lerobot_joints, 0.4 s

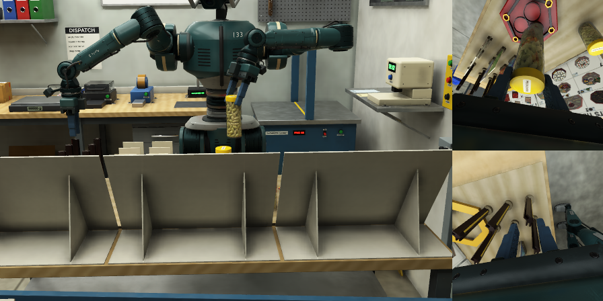R joints 111 -1 118 103 74 60 -2, 357 -504 200, 1 0 -100, -100 1 -1, 32. L joints 100 37 -92 117 -91 68 24, 420 34 310, 21 -34 -92, 86 52 1, 50. Torso joints 499. Base. Camera 2002 -12 597, -96 1 -28, 2 100 -1
{"right_j1.pos": 110.6, "right_j2.pos": -1.0, "right_j3.pos": 118.3, "right_j4.pos": 102.7, "right_j5.pos": 74.1, "right_j6.pos": 59.6, "right_j7.pos": -1.7, "right_grip.pos": 29, "left_j1.pos": 99.8, "left_j2.pos": 36.6, "left_j3.pos": -91.9, "left_j4.pos": 117.4, "left_j5.pos": -90.8, "left_j6.pos": 68.1, "left_j7.pos": 23.6, "left_grip.pos": 46, "t1.pos": 499.0, "forward.pos": 0.0, "left.pos": 0.0, "turn_left.pos": 0.0}

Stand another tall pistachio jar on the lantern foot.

{"right_j1.pos": 110.7, "right_j2.pos": -1.1, "right_j3.pos": 118.2, "right_j4.pos": 102.7, "right_j5.pos": 74.0, "right_j6.pos": 59.7, "right_j7.pos": -1.8, "right_grip.pos": 29, "left_j1.pos": 91.8, "left_j2.pos": 35.6, "left_j3.pos": -98.2, "left_j4.pos": 118.2, "left_j5.pos": -102.2, "left_j6.pos": 61.2, "left_j7.pos": 25.7, "left_grip.pos": 37, "t1.pos": 498.3, "forward.pos": -0.1, "left.pos": 0.1, "turn_left.pos": 0.0}
